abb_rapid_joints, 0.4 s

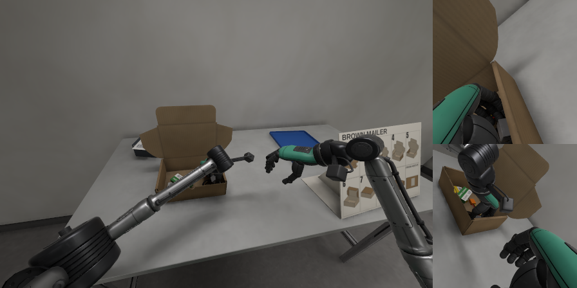R joints 11 38 19 128 66 -87 -15, 446 -278 953, 14 10 -98, 80 57 17, 42, tips 15 18 124, 21 75 125, 4 75 125, -12 76 122, -28 78 109. L joints 62 0 -64 78 14 -87 65, 563 -95 838, 0 0 -100, -100 -7 0, 34, tips 15 -22 124, 21 -70 125, 4 -70 125, -12 -71 122, -28 -71 109. Torso joints 225. Base. Head -10 26. Camera 156 -16 1294, 81 -16 -56, -17 -98 3
T_ROB_R: MoveAbsJ [11.0,38.4,18.8,127.8,66.2,-87.3,-15.4], vmax, fine, tool0;
T_ROB_R: g_MoveTo 41.8;
T_ROB_R: Set_thumb [14.8,18.4,124.2];
T_ROB_R: Set_index [21.0,75.1,125.2];
T_ROB_R: Set_middle [3.8,75.3,125.4];
T_ROB_R: Set_ring [-12.2,76.1,122.0];
T_ROB_R: Set_little [-27.6,77.6,109.1];
T_ROB_L: MoveAbsJ [62.3,0.2,-64.1,77.8,14.2,-87.4,65.0], vmax, fine, tool0;
T_ROB_L: g_MoveTo 33.6;
T_ROB_L: Set_thumb [15.1,-21.5,124.3];
T_ROB_L: Set_index [20.8,-70.3,125.5];
T_ROB_L: Set_middle [4.0,-70.0,125.2];
T_ROB_L: Set_ring [-12.4,-70.8,121.7];
T_ROB_L: Set_little [-27.8,-70.6,109.0];
Set_torso [225.2];
Set_base [0.0,0.0,0.0];
Set_head [-10.1,26.0];

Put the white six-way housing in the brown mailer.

T_ROB_R: g_MoveTo 42.1;
T_ROB_R: Set_index [20.7,75.6,125.5];
T_ROB_R: Set_middle [3.8,75.3,125.6];
T_ROB_R: Set_little [-27.5,77.7,109.1];
T_ROB_L: g_MoveTo 23.2;
T_ROB_L: Set_thumb [15.2,-25.0,124.4];
T_ROB_L: Set_index [20.8,-66.3,125.1];
T_ROB_L: Set_middle [4.0,-61.7,125.2];
T_ROB_L: Set_ring [-12.4,-62.6,121.7];
T_ROB_L: Set_little [-27.9,-62.3,109.0];
Set_base [0.0,0.1,0.0];
